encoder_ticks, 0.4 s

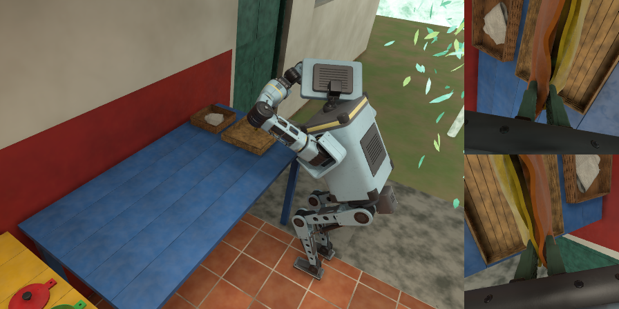R joints 154 29 -89 109 90 -88 -15, 527 -80 225, 50 5 -87, 86 8 50, 13. L joints 156 25 -90 109 90 -93 -1, 512 73 225, 50 5 -87, -86 -8 -50, 14. Torso joints 279. Base. Camera -279 1526 1090, 45 -67 -59, -81 -58 5
3796,2376,1035,3287,3068,1044,1879,13,3819,2335,1022,3291,3077,995,2034,14,279,0,0,2048

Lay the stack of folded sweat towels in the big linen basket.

3797,2376,1035,3287,3067,1044,1881,0,3819,2336,1022,3292,3077,994,2032,0,279,0,-9,2049
